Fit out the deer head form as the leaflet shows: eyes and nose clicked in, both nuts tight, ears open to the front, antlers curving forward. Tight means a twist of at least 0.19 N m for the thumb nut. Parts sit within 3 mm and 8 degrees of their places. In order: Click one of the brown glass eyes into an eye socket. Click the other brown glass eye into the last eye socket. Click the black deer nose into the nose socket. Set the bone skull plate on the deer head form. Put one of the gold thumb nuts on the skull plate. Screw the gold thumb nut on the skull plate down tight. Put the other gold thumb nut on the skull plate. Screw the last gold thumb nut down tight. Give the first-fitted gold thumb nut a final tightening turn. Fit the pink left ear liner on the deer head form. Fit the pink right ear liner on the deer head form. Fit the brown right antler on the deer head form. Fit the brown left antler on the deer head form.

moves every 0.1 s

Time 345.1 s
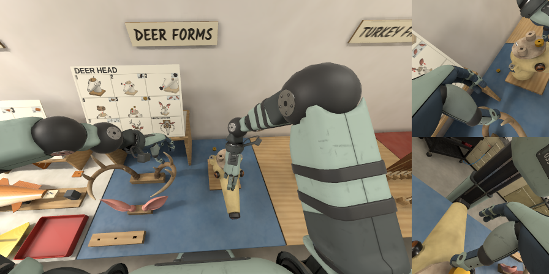C548 R525630311500600500478500403079t518496604i520588604m505588605r492534555e539530292 L466602318524597490462500408041t513487605i520434605m505434605r492466555e390537260 E497548

R492499496t494501500
R491499498
R491499501t492501500
R493500503t495500500
R495500504
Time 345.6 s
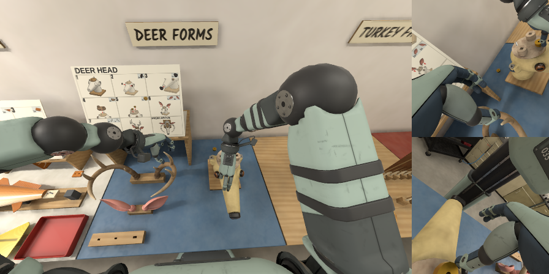C548 R521630311500600500478500402078t511498604i520588604m505588605r492534555e539530293 L466602318524597490462500408041t513487605i520434605m505434605r492466555e391537260 E497548

R497500504t500496500
R499500505t502494500
R500500506
R501500507t503495499
R503500506
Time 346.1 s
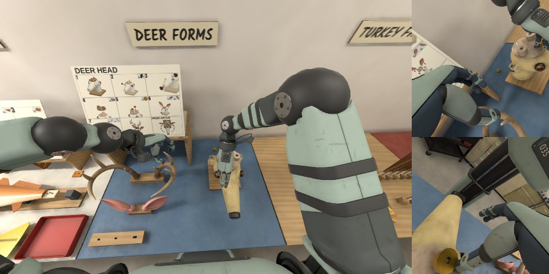C548 R520630314500600500478500402081t510493604i520588604m505588605r492534555e539532295 L466602318524597490462500408041t513487605i520434605m505434605r492466555e390537260 E497548

R506500506t503497499
R508499505t504497499
R509499503
R509499500t505499500
R509499498
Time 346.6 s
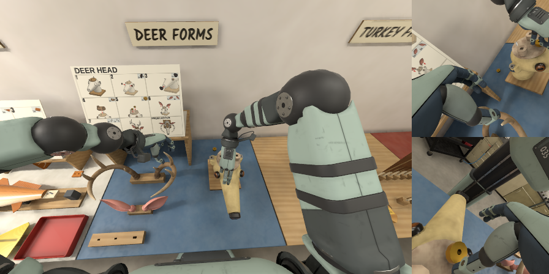C548 R522630317500600500478500402081t511489603i520588604m505588605r492534555e541533295 L466602318524597490462500408041t513487605i520434605m505434605r492466555e390537259 E497548

R510499496
R509500495t504503500
R508500493t504504501
R506500492t504505501
R504500490t502506501
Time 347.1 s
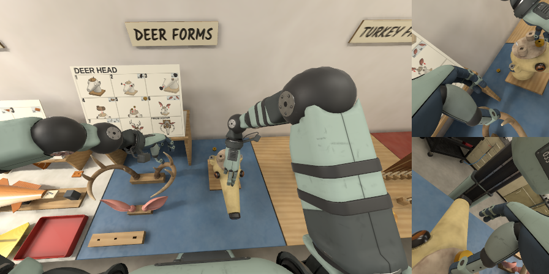C549 R526630315500600500478500402081t516488602i520588604m505588605r492534555e541532294 L466602318524597490462500408041t513487605i520434605m505434605r492466555e390537259 E497548

R502500490t500507501
R500500491t499507501
R498499493t496504501
R496500493t495502500
R495500494t497501500
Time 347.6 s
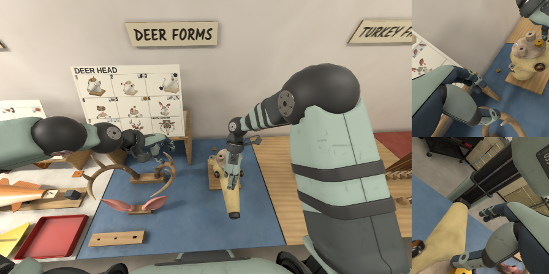C548 R526630311500600500478500403081t518495603i520588604m505588605r492534555e539530293 L466602318524597490462500408041t513487605i520434605m505434605r492466555e390537260 E497548

R494500494t494501500
R492499496t497500500
R491499498t493501500
R491499501t497500500
R493500503t499498500
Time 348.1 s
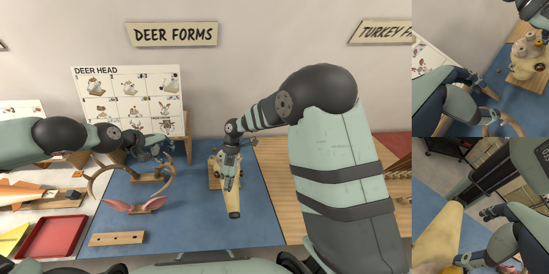C548 R522630310500600500478500403078t515497603i520588604m505588605r492534555e538530293 L466602318524597490462500408041t513487605i520434605m505434605r492466555e390537260 E497548

R495500505t500498500
R497500506t496497499
R498500507t496496499
R499500508t500495499
R501500508
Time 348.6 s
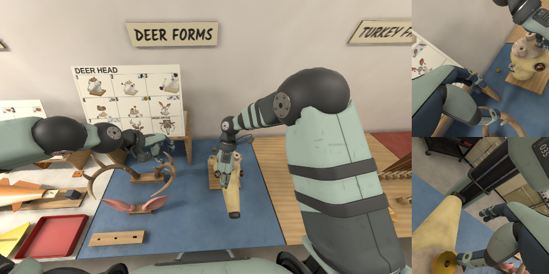C548 R520630313500600500478500402075t513500604i520588604m505588605r492534555e539532295 L466602318524597490462500408041t513487605i520434605m505434605r492466555e390537260 E497548

R504500507t502495499
R507500505t503495499
R509500504
R510500503t503495499
R512499503t506496499
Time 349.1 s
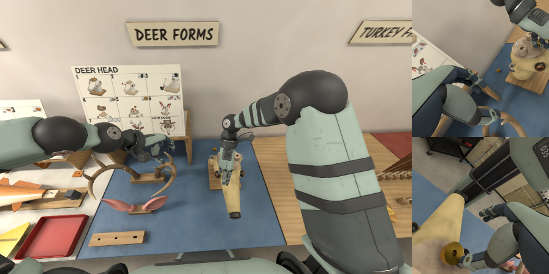C548 R521630316500600500479500402076t510499603i520588604m505588605r492534555e541534296 L466602318524597490462500408041t513487605i520434605m505434605r492466555e391537260 E497548

R512499500t507497500
R512500497
R512500494
R511499492
R508499489
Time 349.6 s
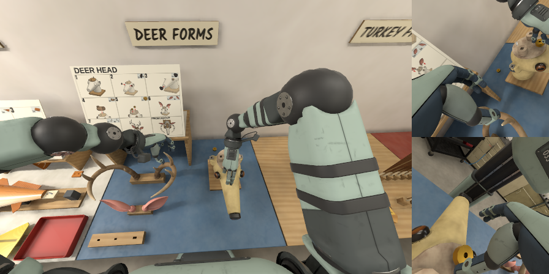C549 R525630316500600500479500402081t510489601i520588604m505588605r492534555e541532294 L466602318524597490462500408041t513487605i520434605m505434605r492466555e391537259 E497548

R506500488t505506502
R504500488t501507502
R502500488t497507502
R501500489t500505501
R501500489t499503500
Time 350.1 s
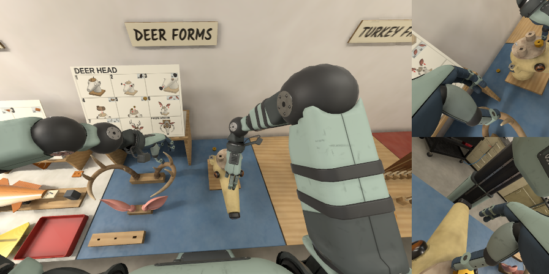C548 R527630311500600500478500402081t515494603i520588604m505588605r492534555e539530293 L466602318524597491462500408041t513487605i520434605m505434605r492466555e390537260 E497548

R501499492t500500501
Rt499497501
Rt498496501
Rt500497500
Rt498499500
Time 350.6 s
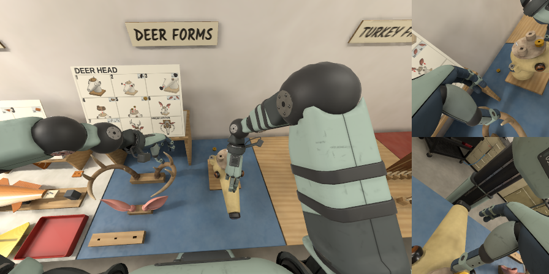C548 R527630310500600500478500402081t514492604i520588604m505588605r492534555e538529292 L466602318524597490462500408041t513487605i520434605m505434605r492466555e390537260 E497548

hold
R498500499
R492501498
R488501499t499500500
R487500502t496501500
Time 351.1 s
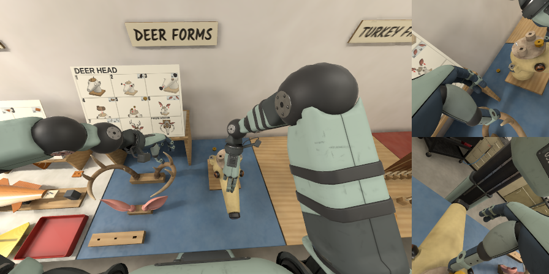C548 R524630309500600500477500403081t519491604i520588604m505588605r492534555e537530292 L466602318524597490462500408041t513487605i520434605m505434605r492466555e390537260 E497548

R488499505t492501500
R490500508t489498499
R493501509t490495498
R497501510t491492497
R501500510t494489496
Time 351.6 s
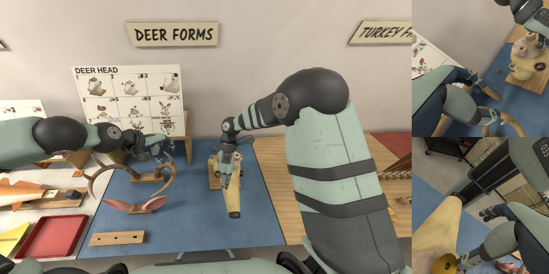C548 R520630313500600500478500402081t509495604i520588604m505588605r492534555e539532294 L466602318524597490462500408041t513487605i520434605m505434605r492466555e391537260 E497548

R505500508t499493497
R507499506t503498500
R509499504t505501501
R509499502t504503502
R510500499t505504501
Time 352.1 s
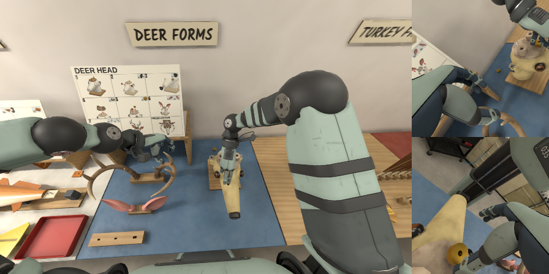C548 R523630317500600500478500402081t509488602i520588604m505588605r492534555e541534296 L466602318524597490462500408041t513487605i520434605m505434605r492466555e390537260 E497548

R510500496t505504501
R510500493t507504502
R509500490t507506502
R506500487t507507503
R502500486t505509503
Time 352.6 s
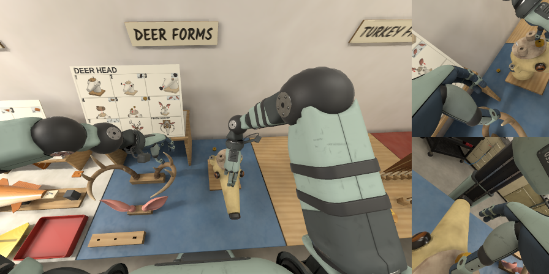C549 R526630314500600500478500402081t515487602i520588604m505588605r492534555e540532293 L466602318524597490462500408041t513487605i520434605m505434605r492466555e390537259 E497548

R497500487t501509503
R494500491t498507501
R492500494t497504500
R491500496t495501500
R491500499t494498499
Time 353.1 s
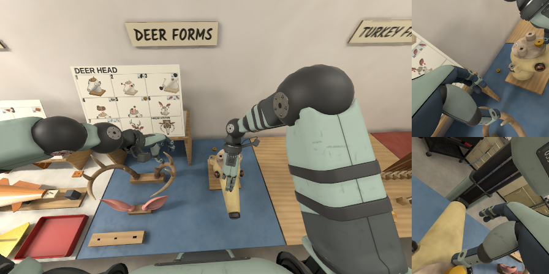C548 R523630310500600500478500402077t517498605i520588604m505588605r492534555e537531293 L466602318524597490462500408041t513487605i520434605m505434605r492466555e390537260 E497548

R492500502t495496499
R494499505t495495498
R496499508t496493497
R498500509t496492497
R501500510t497492498
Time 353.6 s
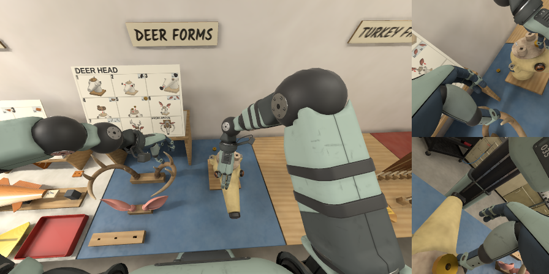C548 R520630313500600500478500402075t512500604i520588604m505588605r492534555e538533295 L466602318524597491462500408041t513487605i520434605m505434605r492466555e390537260 E497548

R504500510t499493499
R508499507t502498500
R510499503t504501500
R511499500t505502501
R512499498t507501501
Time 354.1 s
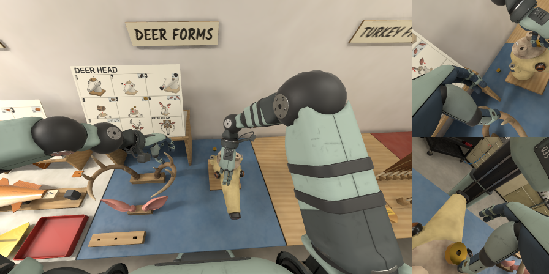C548 R523630316500600500479500402079t506496603i520588604m505588605r492534555e540534295 L466602318524597490462500408041t513487605i520434605m505434605r492466555e391537259 E497548

R513500496t510500501
R513500493t514501501
R511500490t517501502
R510500487t519502502
R508500485t522503502
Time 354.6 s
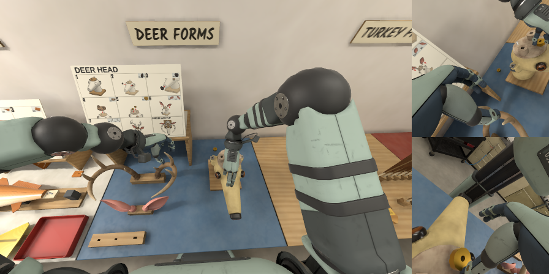C549 R526630314499600501480500402081t500490601i520588604m505588605r492534555e540532293 L466602317524597490462500408041t513487605i520434605m505434605r492466555e392537259 E497548

R506500484t524504502
R504500483t527505502
R502500484t528506502
R500500487t530507502
R499500494t529504501
